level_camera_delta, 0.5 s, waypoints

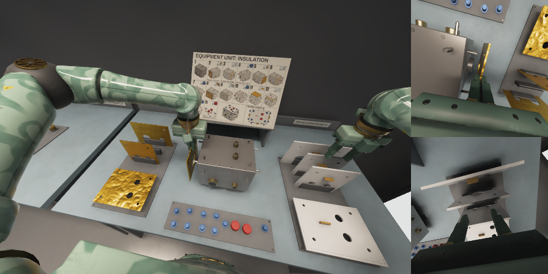R 468 393 290, 1 100 0, 98 -1 -18, 50. L -53 408 347, 0 100 0, -98 0 18, 3. Base. Camera 575, 0 71 70, 100 0 0

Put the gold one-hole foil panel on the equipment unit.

R500500500500500500500 L508500497501500500497 B500500500
